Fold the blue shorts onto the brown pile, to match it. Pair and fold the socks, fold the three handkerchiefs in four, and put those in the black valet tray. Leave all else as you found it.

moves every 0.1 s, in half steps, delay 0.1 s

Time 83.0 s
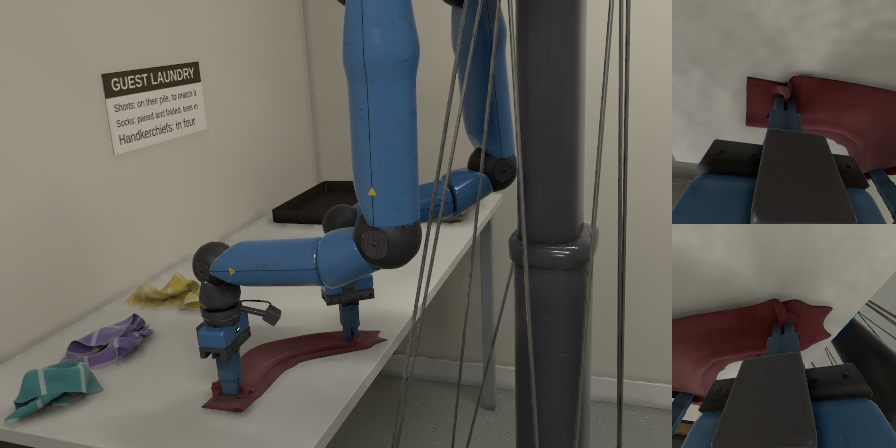C516 R496652578500600500597500524003e572575596 L444652532500600501533499594003e513576496

R500492500 L502490500
R500482498 L502482500
R504472497 L502472498498502500500
R505464497 L505462495498504500500
R509458494 L511458492500504500500
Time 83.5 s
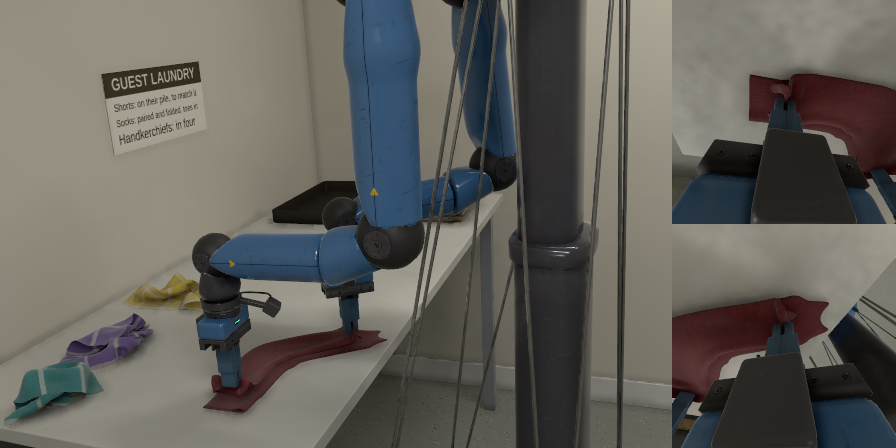C516 R497648577500600500597500524003e573575597 L444648531500600500534500594003e514576495

R512462489 L514462489500504500500
R506492491 L513492493
R499526496 L508526498
R496540499 L502540502
R496540501 L498540502
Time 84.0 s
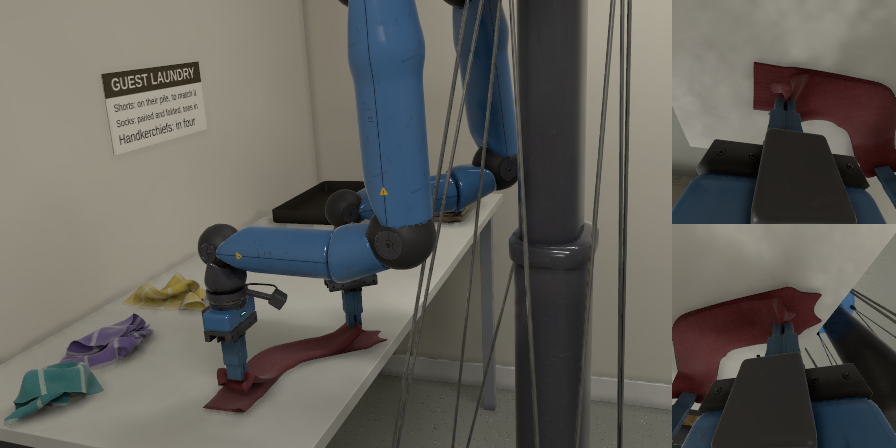C516 R498644576500600500597500524003e574574597 L447644529500600500536500593003e518575494

R498532502 L498532502
R500522502 L500522502
R500510500
hold
hold
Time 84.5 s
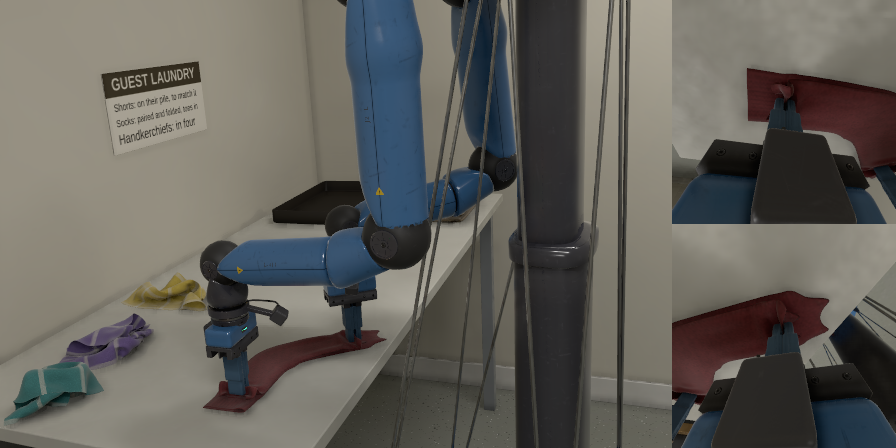C516 R498652576500600500597500524003e573575597 L447651530500600500536500593003e516575494

hold
R500500500500500500514 L500502500500500500514
R500500500500500500510 L500500500500500500510
L500500500
hold
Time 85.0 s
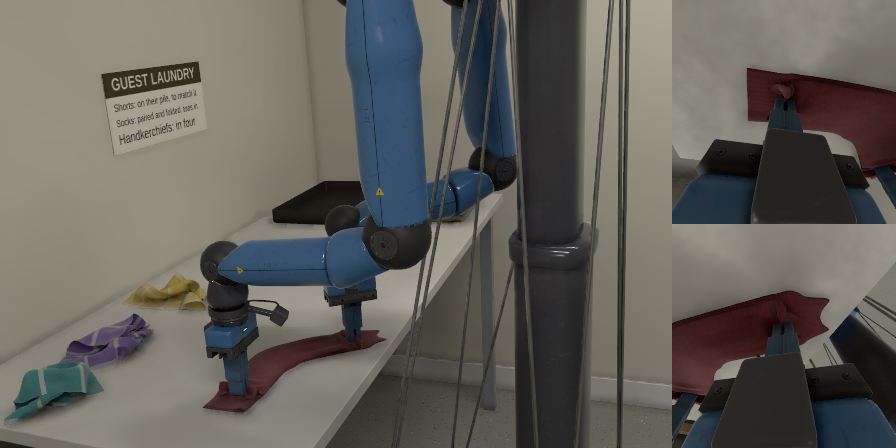C516 R498652576500600500597500524003e573575597 L447651530500600500536500593007e517575494

hold
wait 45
R500500500500500500509 L500500500500500500509
R504500501 L499500496
R509498502500500500519 L496498491500500500519
R511498504 L496498489
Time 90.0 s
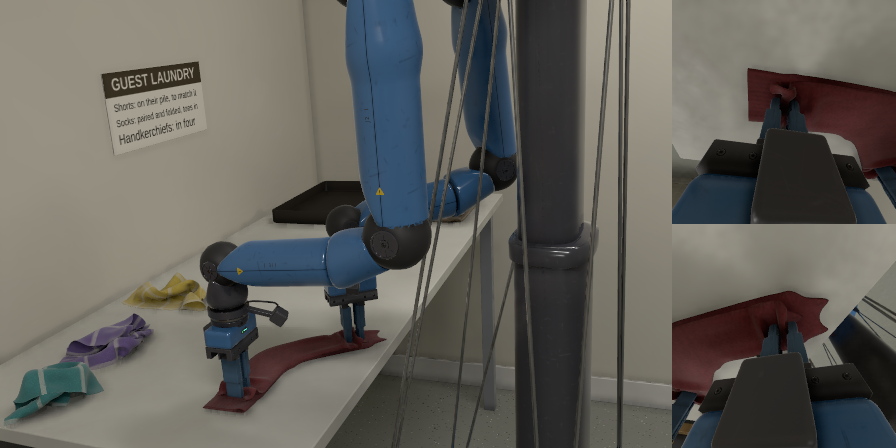C516 R498652576500600500597500524013e573575597 L447652529500600500537500593014e517575494

R511500504500500500526 L496500491500500500521
R511500502 L496500491
R511500502 L496498491
R511500502 L496498491
R511500502 L496500491
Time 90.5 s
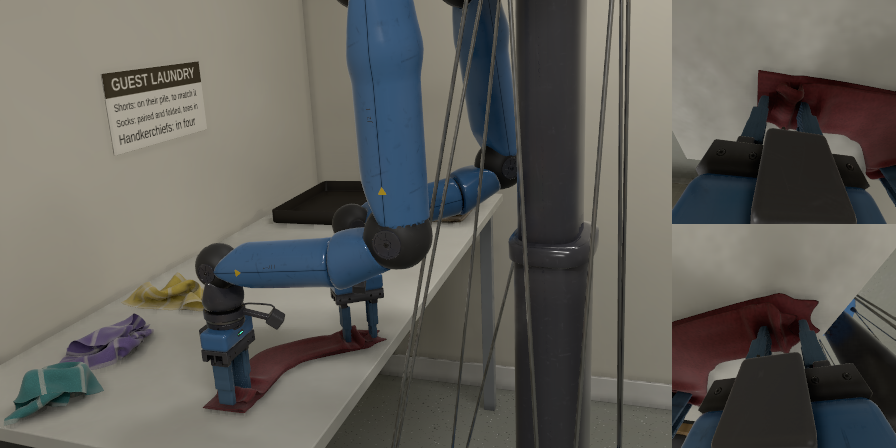C516 R501651577500600500597500524041e576574598 L446651526500600500536500593042e517575494

hold
hold
hold
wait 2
R500502500 L500502500
L500506500
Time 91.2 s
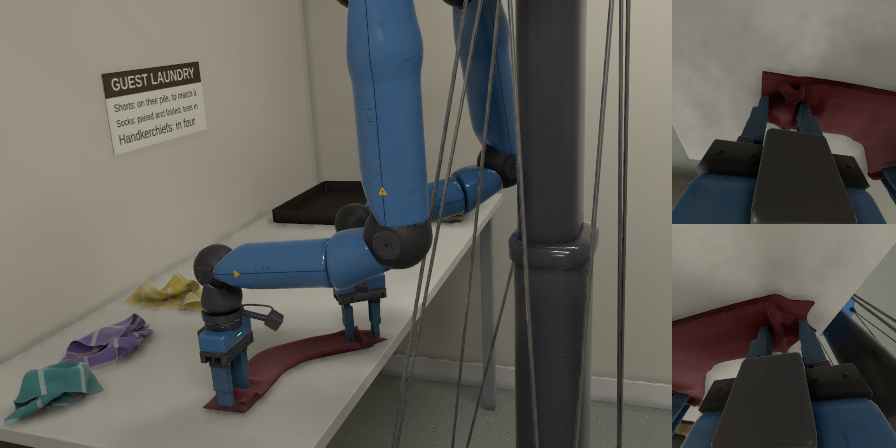C516 R502651577500600500597500524041e577574598 L445651526500600500536500593042e517575495

R500502500 L500506500
R500502500 L500506500
R500502500 L500506498
R500502500 L500506498
R500504500
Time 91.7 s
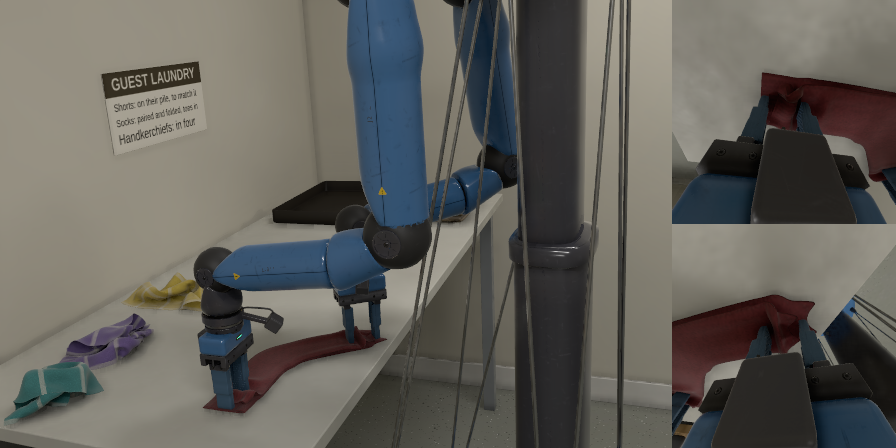C516 R502652577500600500597500524041e577574598 L445653526500600500537500593043e517575495

R500502500500500498493 L500506500498500500493
R500502500
hold
R500502500500500500500 L502506498500500500504
R500504502
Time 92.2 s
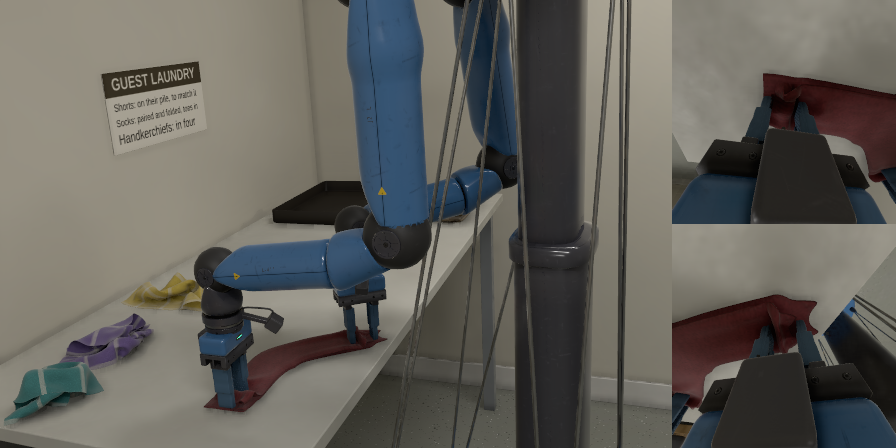C516 R502652577500600500597500524034e577574598 L445653526500600500537500593036e516575495

hold
R500504500500500500494 L502506500498500500492
R498504498 L502506502
R498504498502500498494 L503506504498500500490
R496504499 L503506504
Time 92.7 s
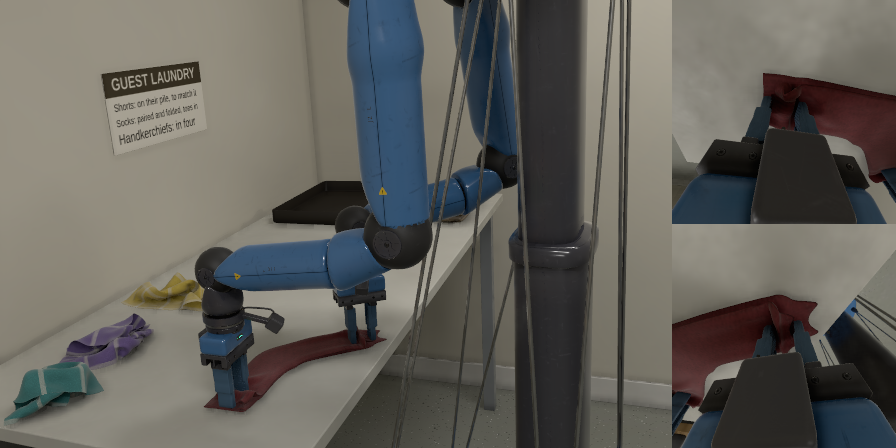C516 R502653577499600500597501524023e577574598 L445653526500600500537500593036e517575495

R496504501500500498494 L503508505
R496504501 L503508504498500498490
R496504501500500498494 L503506504500500498490
R496504499 L503506504500500500493
R496506499502500500496 L503506504498500500492
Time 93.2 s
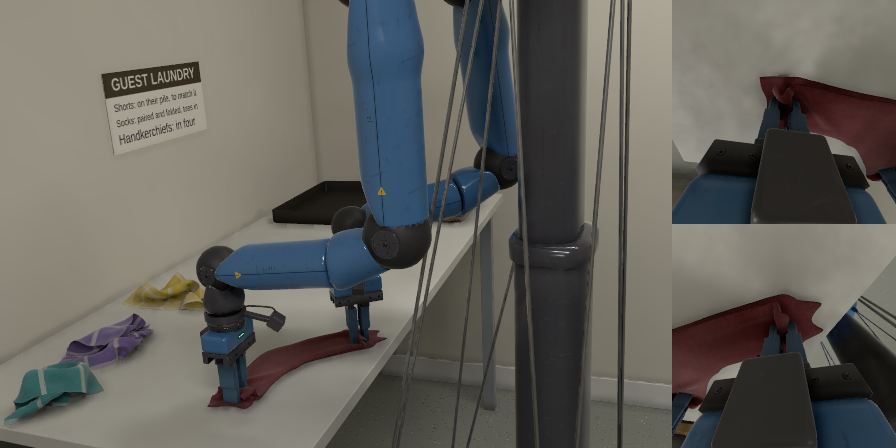C516 R500653576500600499597500524011e575574597 L446653527500600501537499593013e516575495

R494506499 L503506504
R496504501 L503506505500500500495
R494504499 L503506505500500500495
R494504499 L503508505
R494504499 L503506505
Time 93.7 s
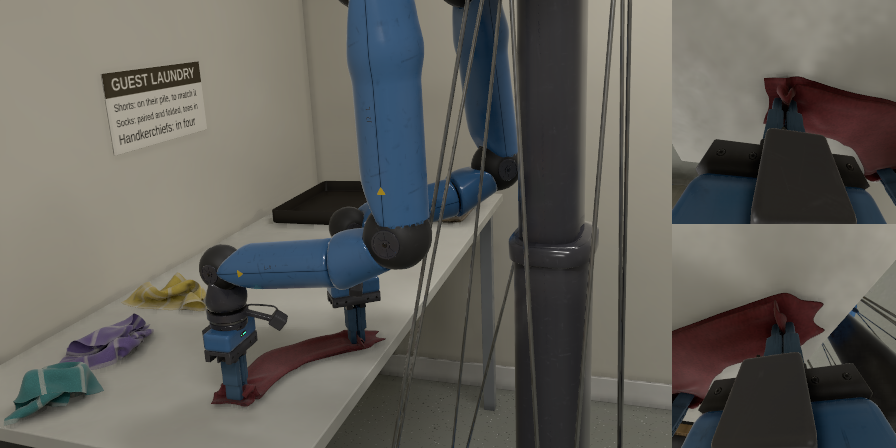C516 R499653576500600500597500524006e574574597 L446653529499600500537500593008e516575495

R494504499500500498495
L502506502
hold
hold
hold
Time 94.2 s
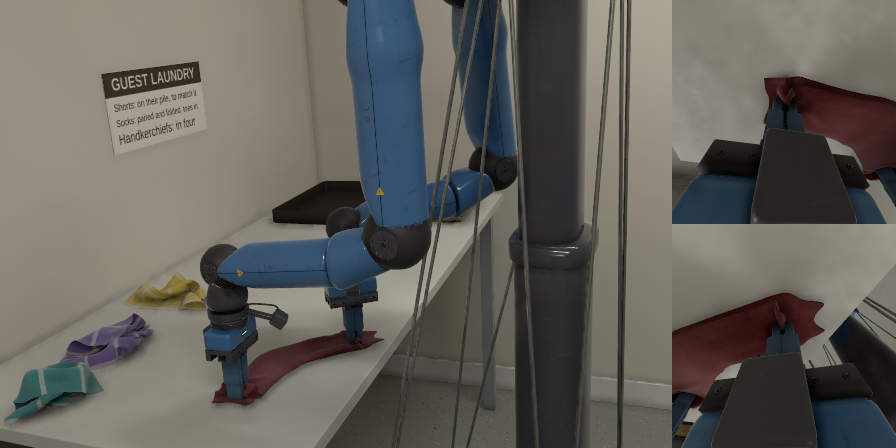C516 R498653576500600500597500525004e573575597 L447653529499600500537500593008e516575494

R500504502500500500500
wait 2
R502498502498500502514
R505498503499500506517
R509498502499500506500
R509498502499500506518
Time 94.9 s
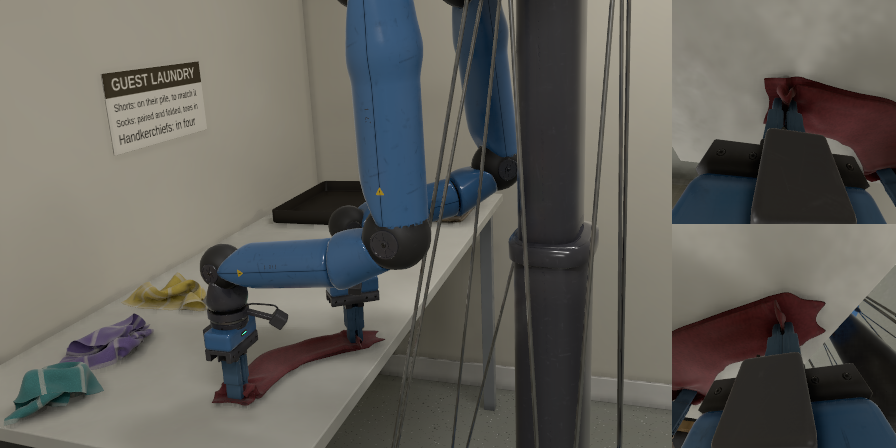C516 R499652576498600499597502525009e575574597 L447653529500600500537500593008e516575494

R509498502499500506500
R511498502499500504506
R511498502499500504500
R509500502499500504504
R505502503499500504500
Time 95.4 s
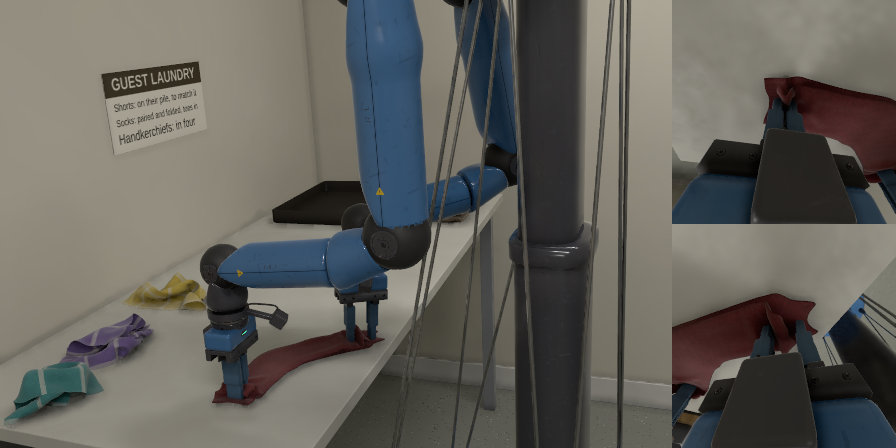C516 R502652577493600498597507524033e580573599 L447653529500600500537500593008e516575494

R502504502499500504500
hold
hold
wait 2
R500502500
R500504500
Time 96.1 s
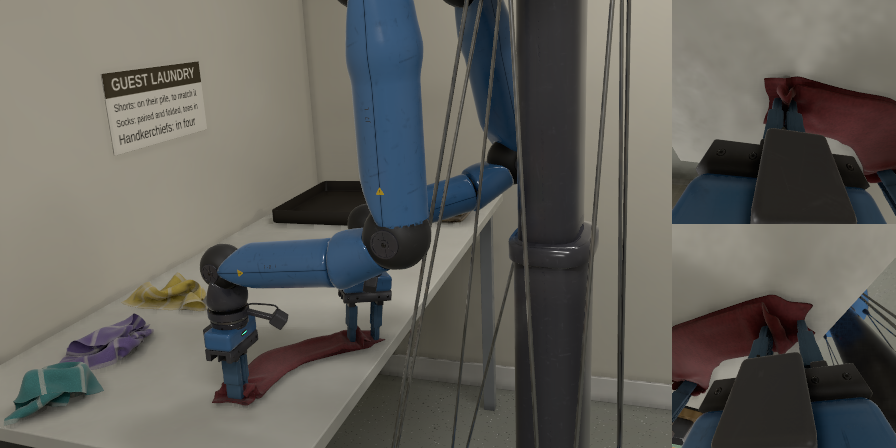C516 R502652577490599498596510524037e582573600 L447653529499600500537500593008e516575494

hold
hold
R498504500
R498504500500500500494
hold
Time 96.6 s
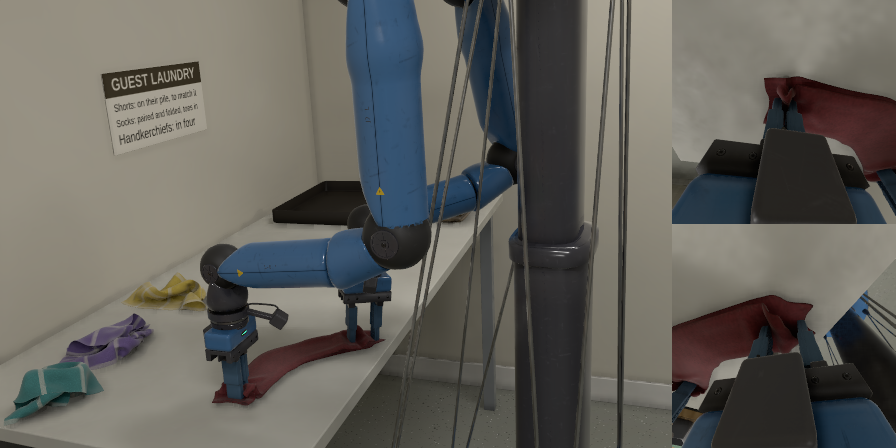C516 R502652577490599498596510524037e582573600 L447653529499600500537500593008e516575494

hold
R500504500500500500504
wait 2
R498504500500500500494
R496504501
R494504499500500502490
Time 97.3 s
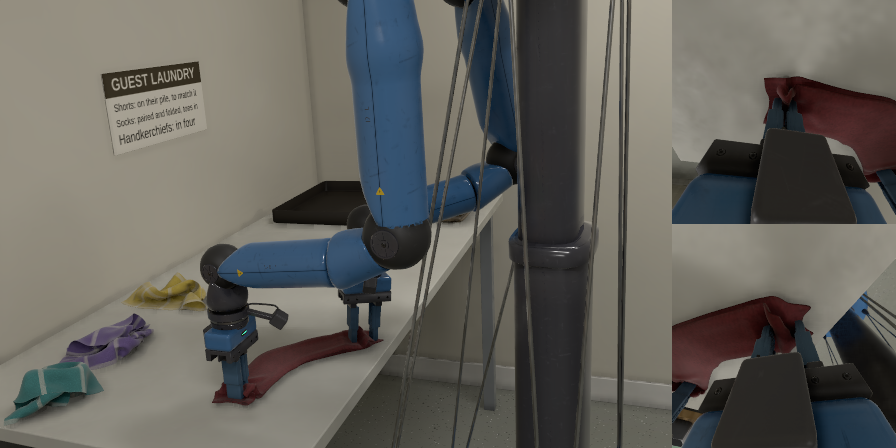C516 R502652577490600498596510525031e582573599 L447653529499600500537500593008e516575494

R494504499
R494502499498500500490
hold
R496504499500500500493
R494504499
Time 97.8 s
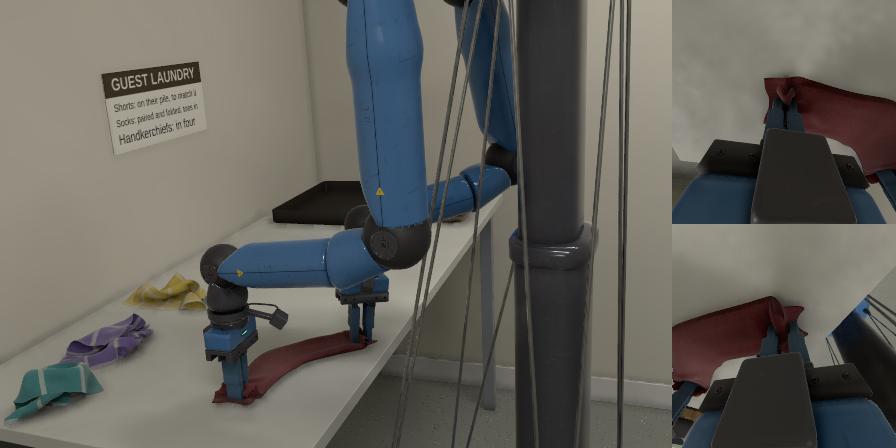C516 R501653577490599497596510525016e581573599 L447653529499600500537500593008e516575494

R494504499500500500497
hold
R496502499
R494504499
R494504499
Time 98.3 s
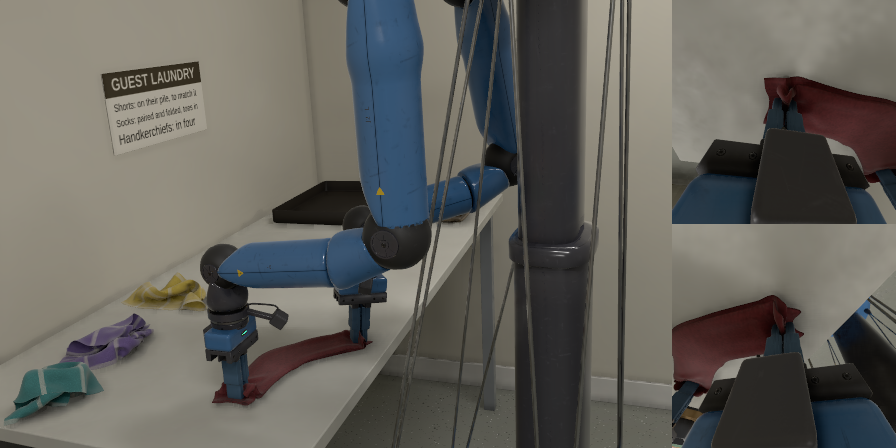C516 R500653576490599497596510525006e580573599 L447653529499600500537500593008e516575494

R494502499
hold
hold
R498504500
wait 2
R498502500
R498494500 L502504500504500497500
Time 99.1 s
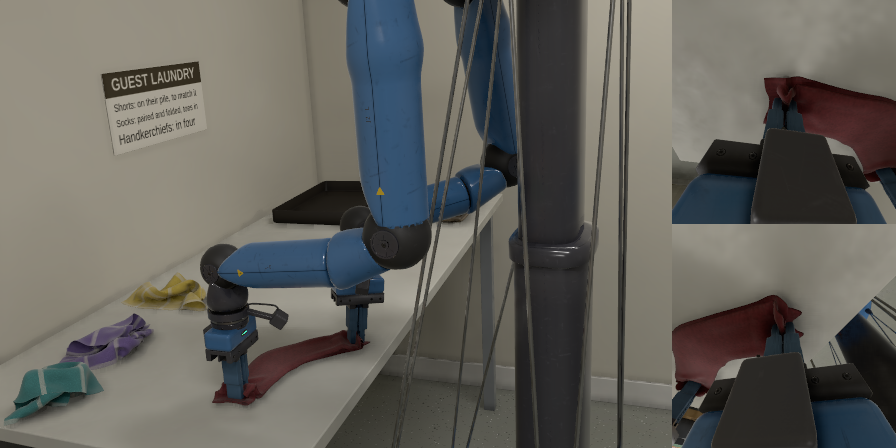C516 R499653576490599497596511525006e579573598 L447653529499600500537500593008e516575494

R494482499502500498500 L502502502507500494500
R489470498501498496500 L502500502513500493500
R483462495501496496500 L500498500519500492500
R476460493501494496500 L502496500519500492500
R470462492503490493500 L502496500519500492500
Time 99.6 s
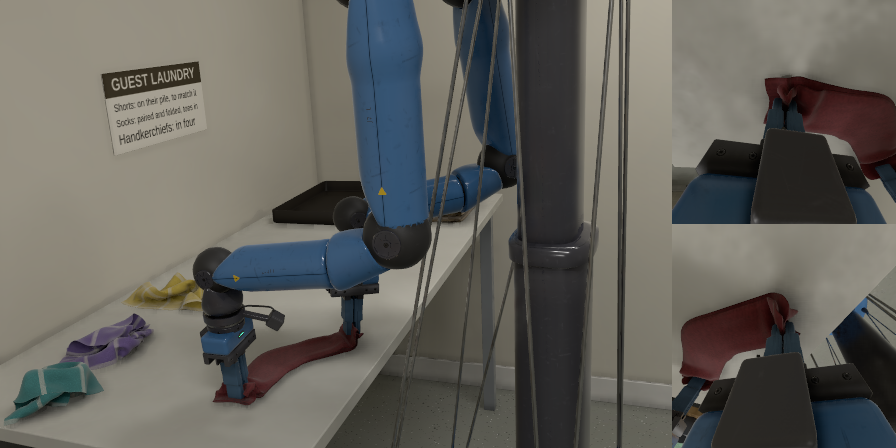C516 R496647576492600498596508526006e577574598 L447652530504599510537489592008e517575495

R463466489502490491500 L500496500519500492500
R456470485503488493500 L498496500517500492500
R454480483503488493500 L498498500517500492500
R455492481503488493500 L500498500517500492500
R455504479501488496500 L502498502519500492500
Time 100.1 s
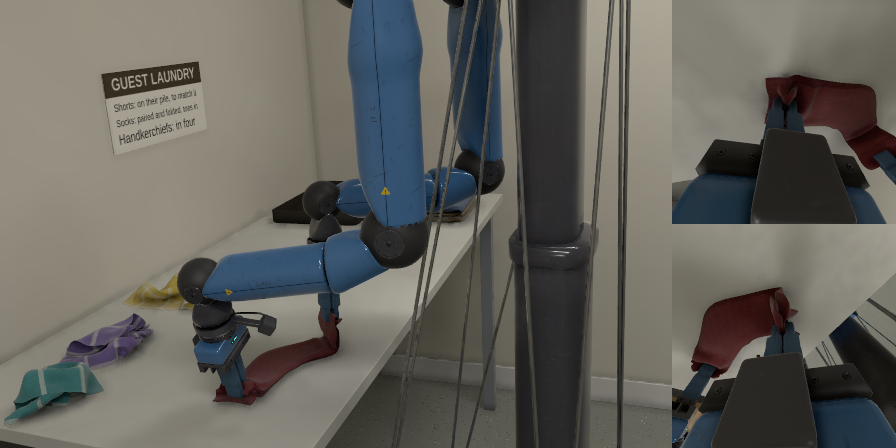C516 R486638572499600500593501536006e563576594 L447651530511596527535471589008e516576496

R456514476500486500500 L500498502519500492500
R458522476500486500500 L500498500517500492500
R463526479500488500500 L502496500517500492500
R468530482500490502500 L502498500517500492500
R476532484500490502500 L500498500517500492500
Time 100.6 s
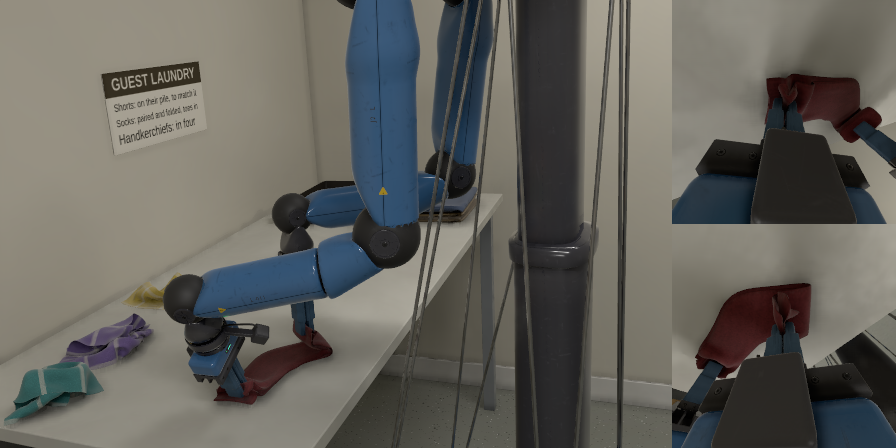C516 R474643566501600500588499547006e549575590 L447651530518589542532454583007e513576497

R483528489498492500500 L500498500513500493500
R490520492498494500500 L500498500509500496500
R495510497
hold
hold
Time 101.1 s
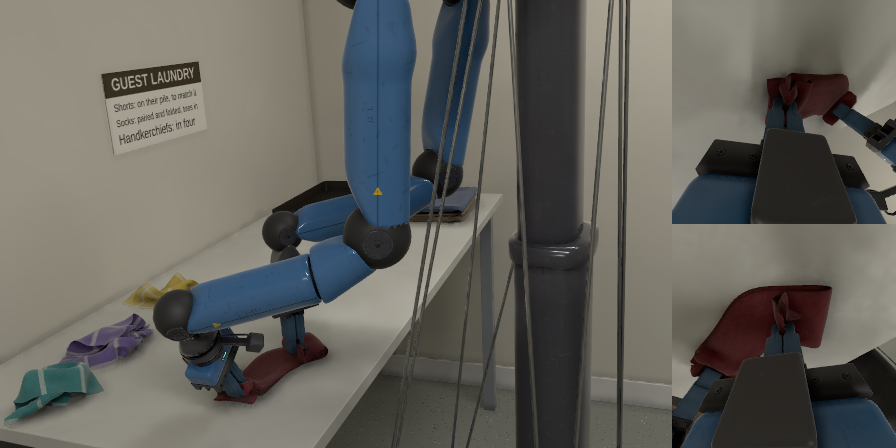C516 R470649563500600500585500553006e544574588 L447650530522583552530444577007e510576497

hold
R500500500500500500526
R500502500500498500540
R500502500500498500540
R502502500500500500540
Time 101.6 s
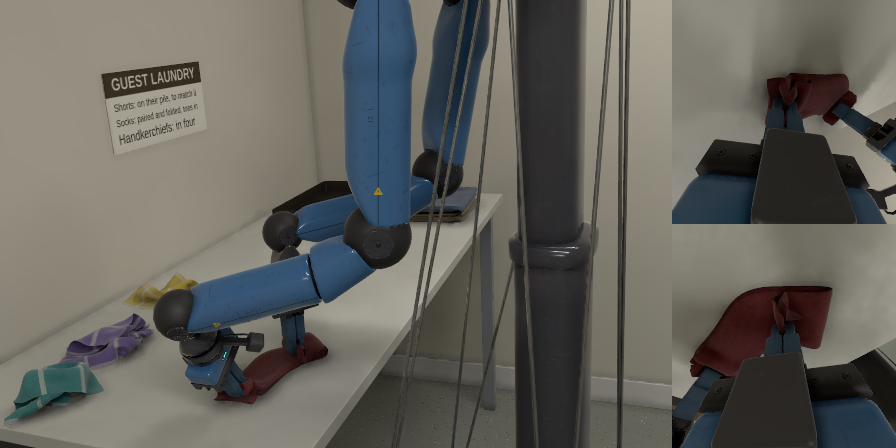C516 R470649563500600500585500553006e544574588 L447650530522583551530444577007e510576497

R502502502500500500540
R502504502500500500535
R502504502
R500504500500500500505
R495502497
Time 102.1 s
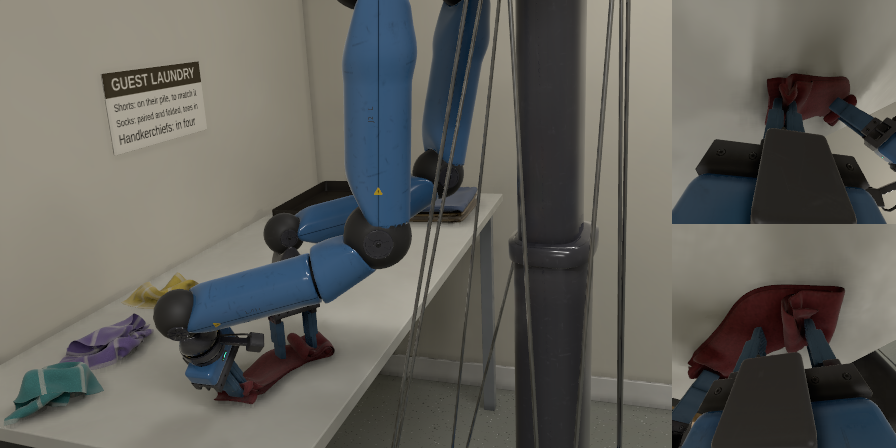C516 R470650563500600500585500553056e544574588 L447650530522583551530444577007e510576497

R491502494500500500497
R486502491
R481500488500500500490
R474500485500500500496
R472502483500500500496
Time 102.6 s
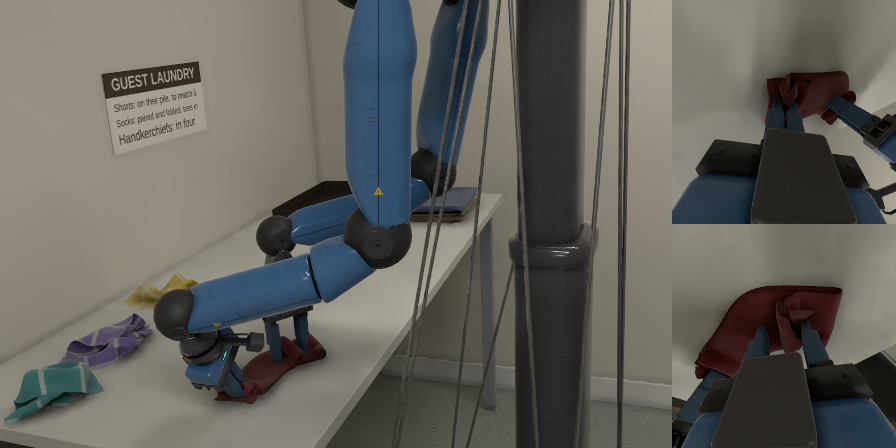C516 R466651561500600500585500553046e540573586 L447650530522583551530444577007e510576497

R470500482
R472500481500500500489
R476500483
R479496486
R486476491
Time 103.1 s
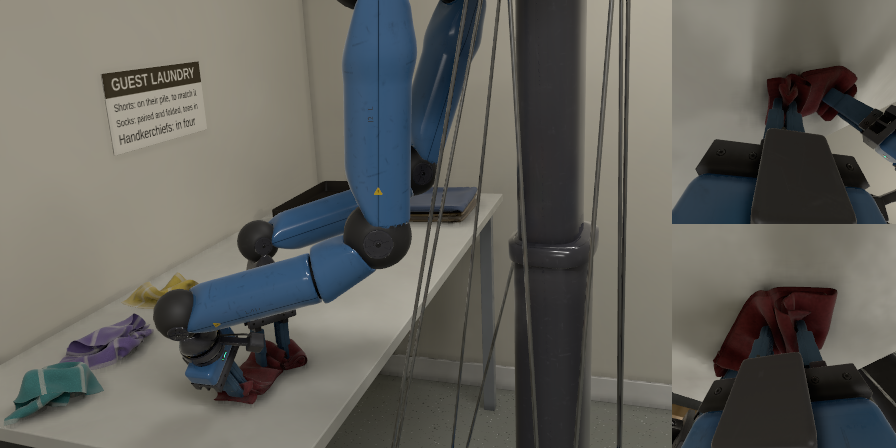C516 R459651556501600501585499553036e531570583 L447650530522583551530444577007e510576497

R493456495500500502500
R505446505501500504500
R520444518501500506503
R539442539504500507500
R557446558504500507505
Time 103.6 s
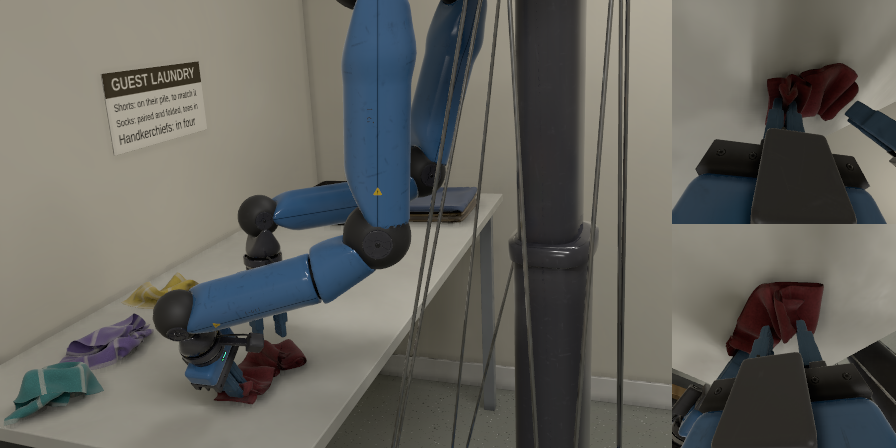C516 R460637558497600501584502554035e535572584 L447650530522583551530444577007e510576497

R563462569504498507500
R560478573503498505503
R556490574505494503500
R552498575505488503503
R551500579505486503500
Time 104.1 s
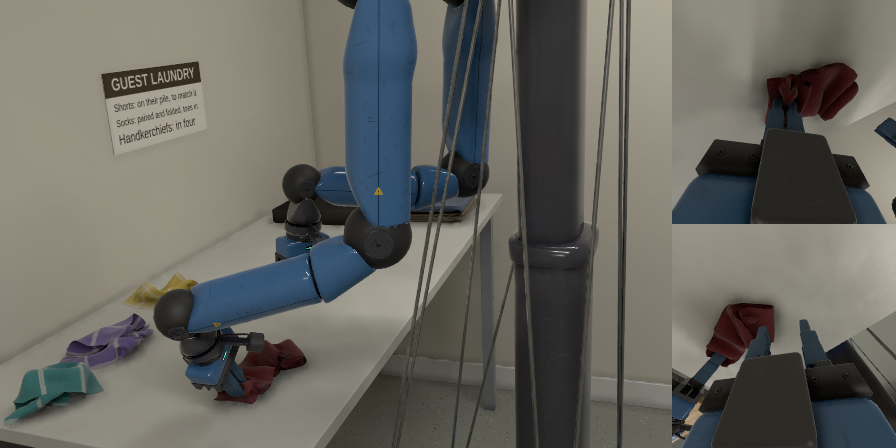C516 R476630577491600504582505557046e557576592 L447650530522583551530444577007e510576497

R550500582505488503500
R547500580503490504500
R544500577502490502503
R533500563504492501500
R521500545504494501500
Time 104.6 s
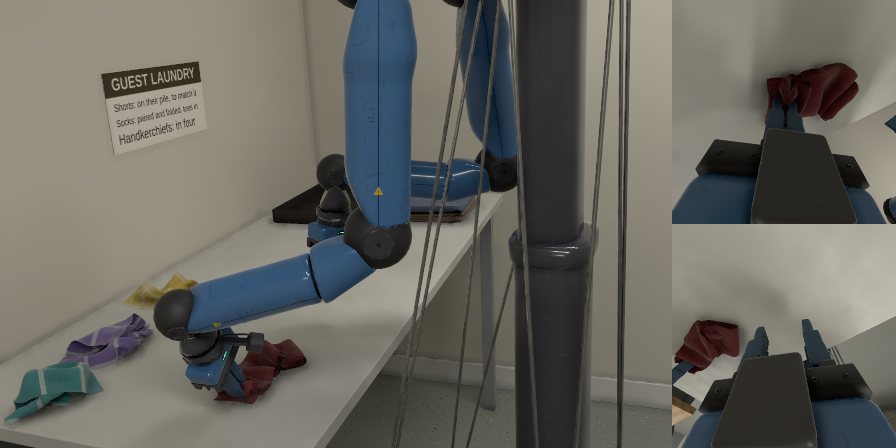C516 R489630599488599505575506566049e575574593 L447650530522583551530444577007e510576497

R511502524
hold
hold
hold
R498500492498502500500 L498498498496500501500
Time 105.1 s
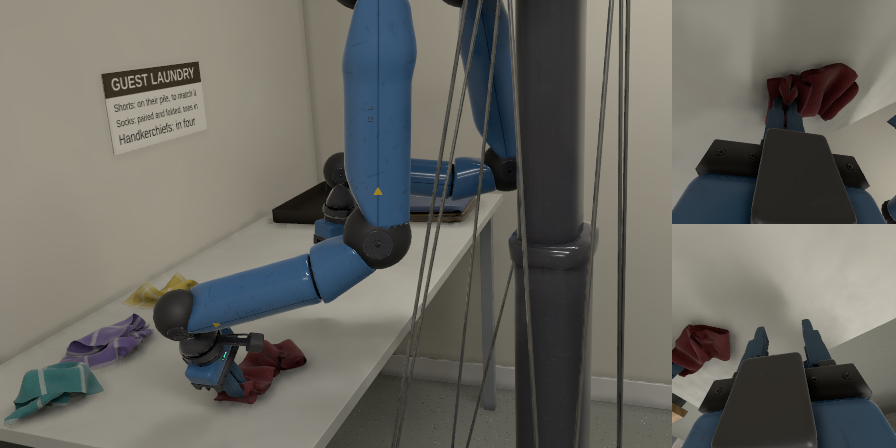C516 R491630603487599506574506567049e578574591 L447650530522583551530444577007e510576497

R496502482496504501503 L497498495493500504500
R494504471494508499500 L494500491487500507500
R490506461492510500497 L491500488483502508500
R489508455492512502500 L491500486482502510500
R488510453490514502492 L490500484480500510500
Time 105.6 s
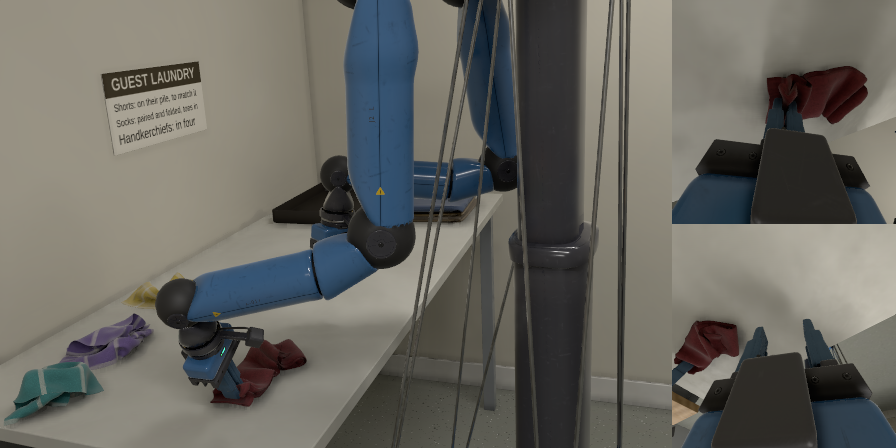C516 R489631597487599502577508563052e576574593 L446650528519588543533453582007e511576497

R486512452490514500500 L490500484478502511500
R484512454490512500494 L489500484478502511500
R482512455492512502500 L489500484480502510500
R482514455494510501500 L489502484480504510500
R481516457494510501500 L490502484478504511500
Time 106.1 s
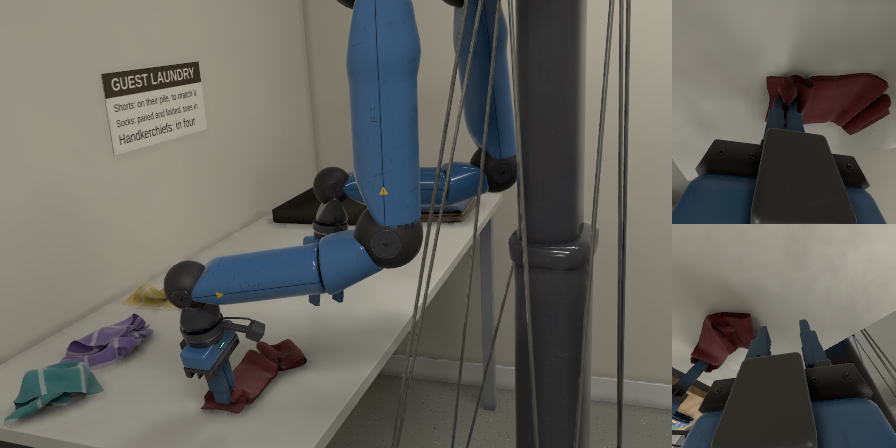C516 R485635583486599496585514551043e573575595 L443650523509597522538476589007e514576497

R481518457495510503497 L491502486479504508500
R484518460496510501507 L489502486481504508500
R484516464496508501500 L489502488481504508500
R488512472496506501500 L494502491485502507500
R492508481498506502500 L494502493491500506500
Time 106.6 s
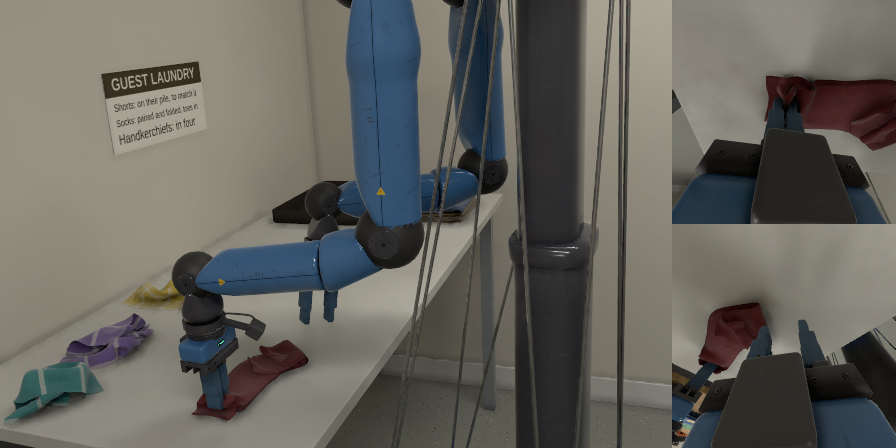C516 R480639572485599494589516543040e567575595 L440651519502600505543495590007e514576496

R496504491
L500500500498500500500
R500500500
hold
hold
hold
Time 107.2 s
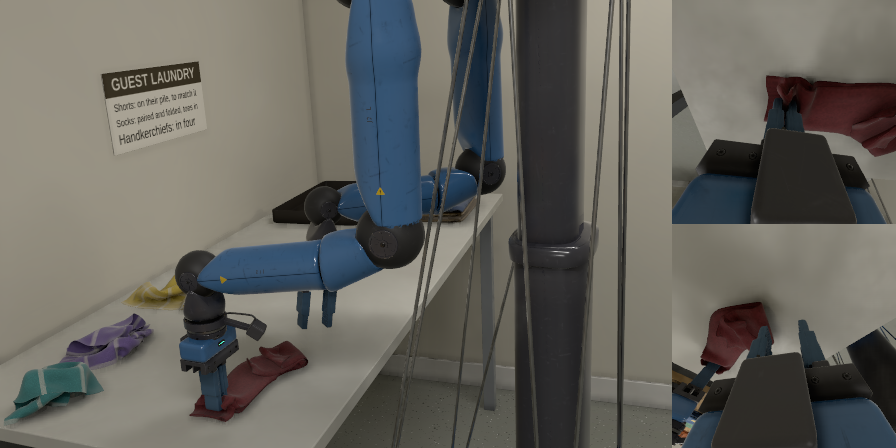C516 R479641570484598493590517540040e566575595 L439651518500600500543500590007e514576496

R492502491498498500500
R482506483498496500503
R473512477500496500500
R468518474500496500497
R470524475498494500500
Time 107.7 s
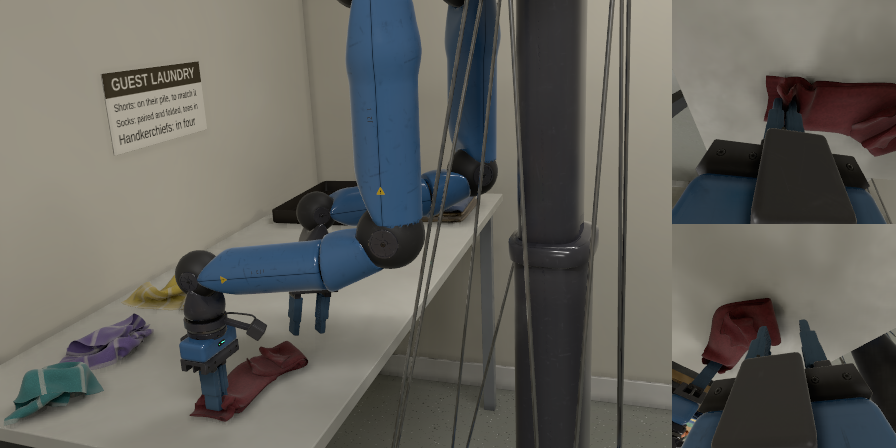C516 R475643566484598492589518543043e561576594 L439651519500600500543500590007e514576496

R476526481498494502500
R483524487
R488524492
R493520495
R498514498
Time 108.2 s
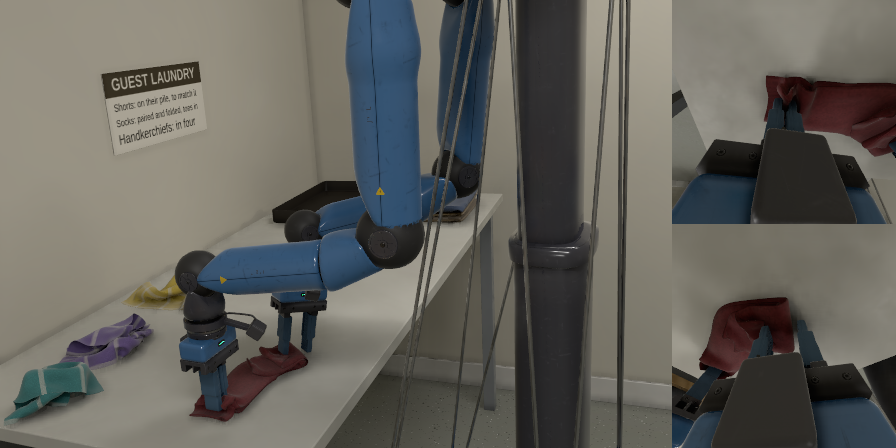C516 R469650562483598491587519545037e554575591 L439651518500600500543500590007e514576496

R500508500
R500502500
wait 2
R500500500
R500502500
hold
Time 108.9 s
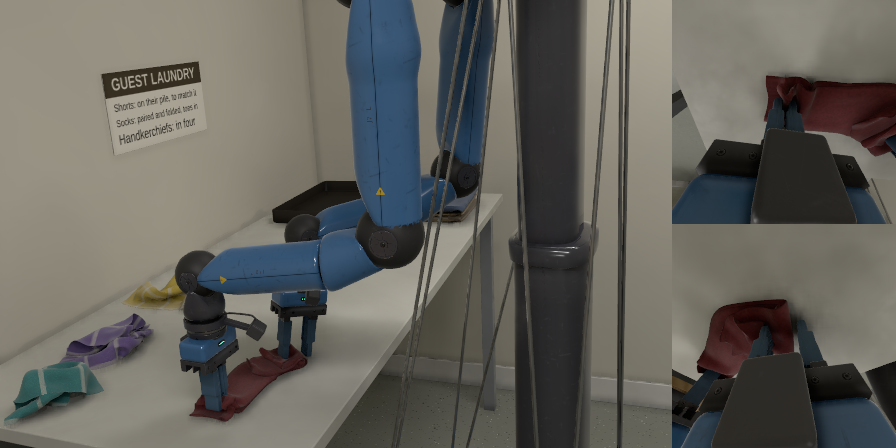C516 R469651562483598491587519545037e553575591 L439651518500600500543500590007e514576496

R498502500
R498504500
hold
R500502500500500500495
hold
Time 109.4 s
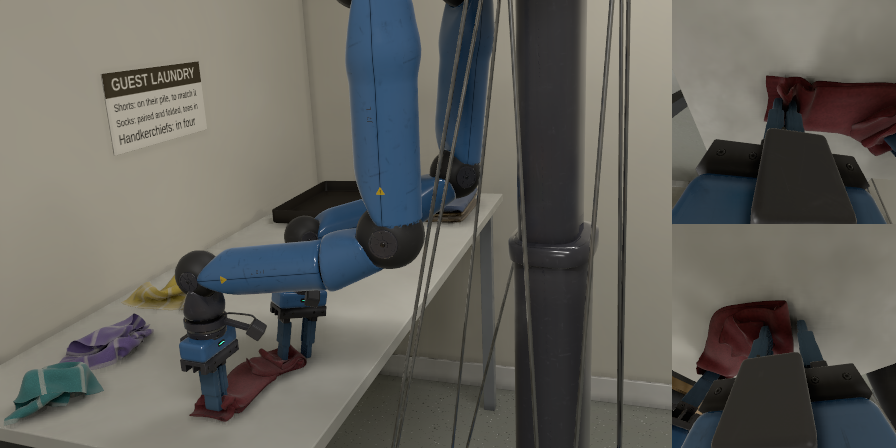C516 R469652562483598491587519545037e553575591 L439651518500600500543500590007e514576496

hold
R500502500
R500504498500500500494
hold
R500502500500500498493
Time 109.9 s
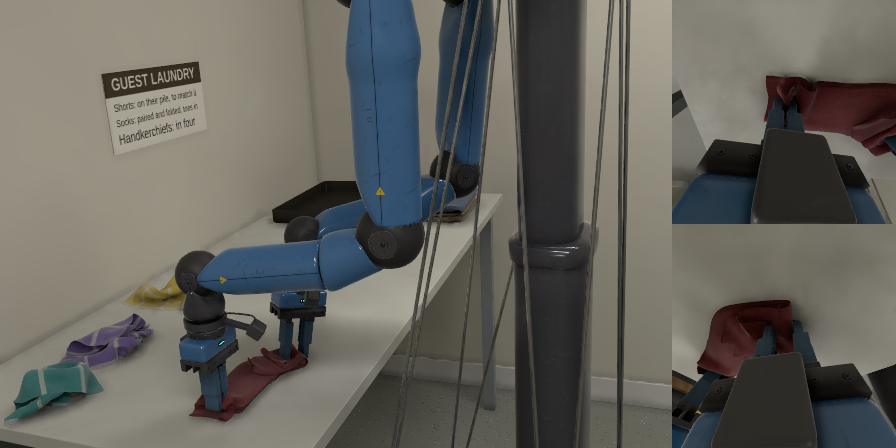C516 R469652561483598491587520545026e553575591 L439651518500600500543500590007e514576496

R498502498
R498504498502500498495
R498504498
R500504500500500500494
R498504500
